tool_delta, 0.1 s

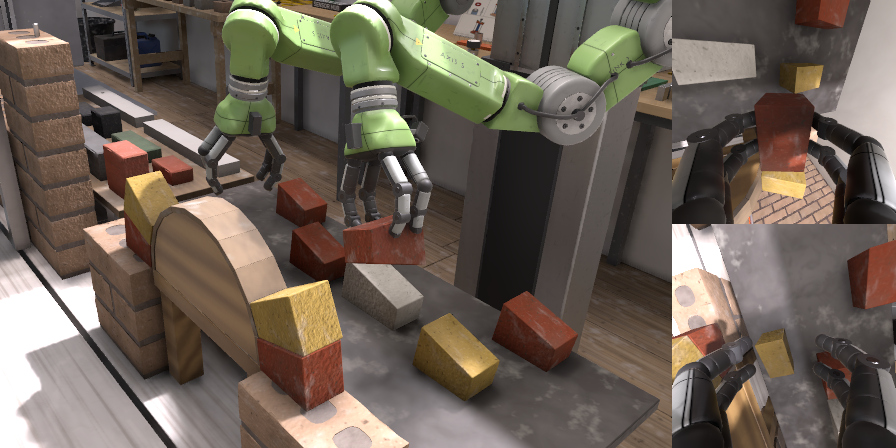R -149 403 976, -12 99 7, 89 8 44, 69, tips 18 -43 146, 18 43 146, -18 43 146, -18 -43 146. L 77 365 737, 13 90 -41, 61 -40 -69, 49, tips 19 32 146, 18 -33 146, -18 -33 146, -18 32 146. Base. Camera 550, 1 44 90, 100 -3 0

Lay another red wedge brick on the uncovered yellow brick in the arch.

R464542512496490490501t500499500i500501500m500501500r500500500 L450507491490498543485t500469488i500545479m500545479r500455479 B500500500
